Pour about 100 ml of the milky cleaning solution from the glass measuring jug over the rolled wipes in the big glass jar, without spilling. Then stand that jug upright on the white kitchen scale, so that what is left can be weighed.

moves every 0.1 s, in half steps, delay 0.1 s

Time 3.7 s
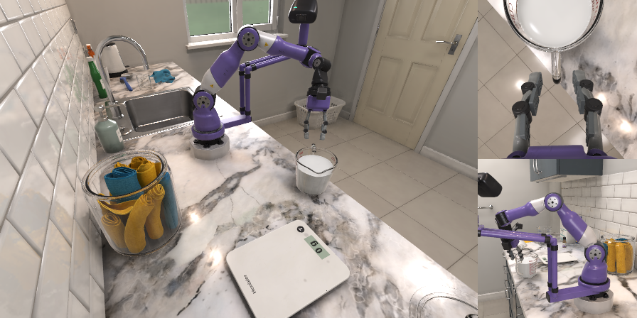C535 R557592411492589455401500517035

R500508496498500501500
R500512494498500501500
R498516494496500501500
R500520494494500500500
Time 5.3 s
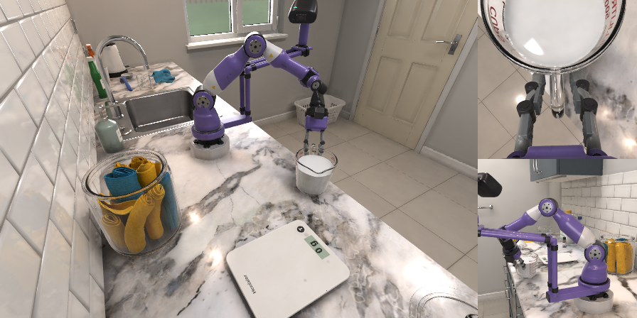C535 R556606404490583445402500518028

hold
hold
hold
R500500500500500500472
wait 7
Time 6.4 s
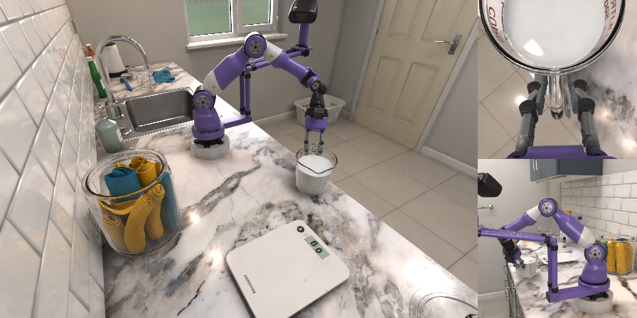C535 R556606404490583445402500518013

hold
hold
hold
hold
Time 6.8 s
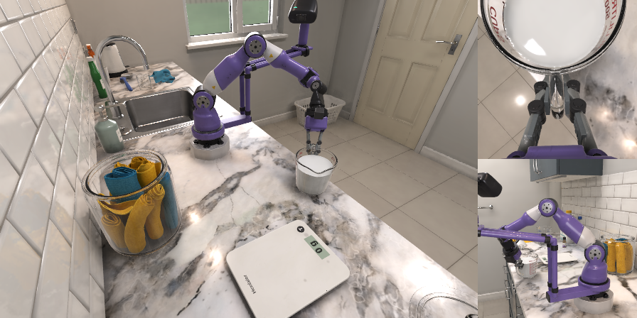C535 R556606404490583445402500518007

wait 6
R500498500
R500496500
R500490500
R500484500
R500480500
R501478502
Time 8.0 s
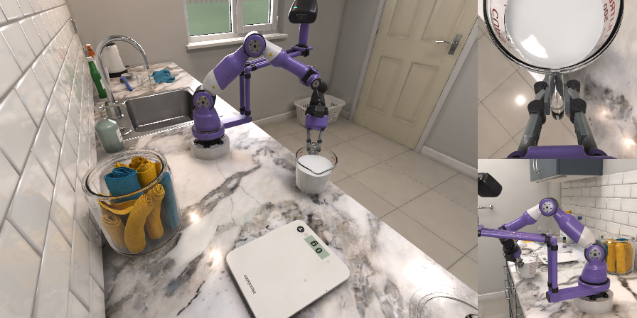C535 R556604404490583445402500518007

R501474502
R500472500
R500474500
R500478500
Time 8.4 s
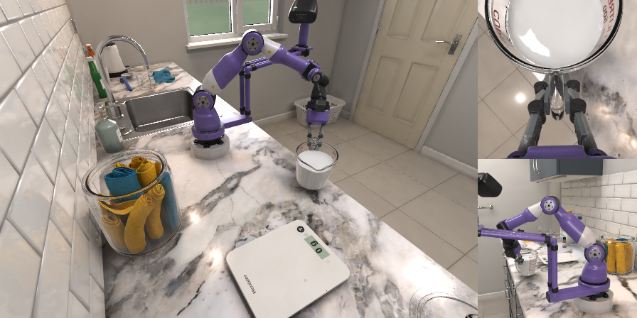C535 R556599404490584447402500518007

R500484500
R500490500
hold
R500494500494500500500
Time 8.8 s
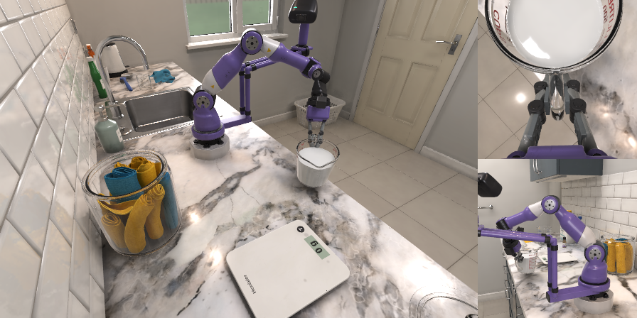C535 R556597404490584447402500518007

hold
hold
R498496501494500502500
hold
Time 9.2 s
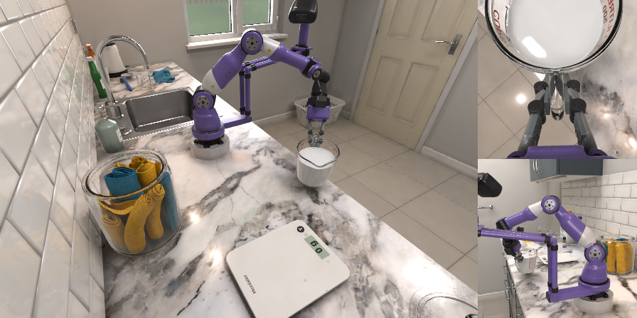C535 R556597404490584446402500518007

hold
hold
hold
hold
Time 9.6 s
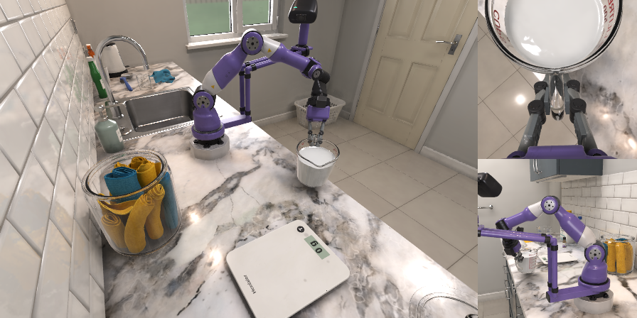C535 R556597404490583446402500518007

hold
hold
hold
hold
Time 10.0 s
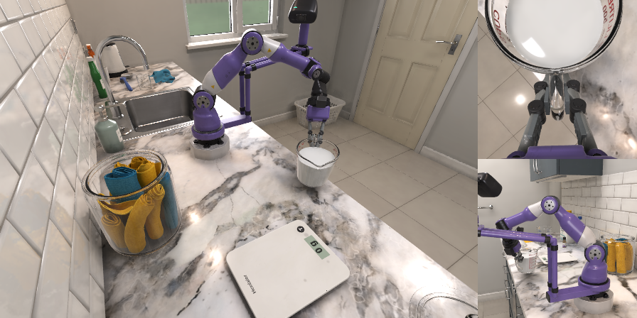C535 R556597404490583446402500518007

hold
hold
hold
hold
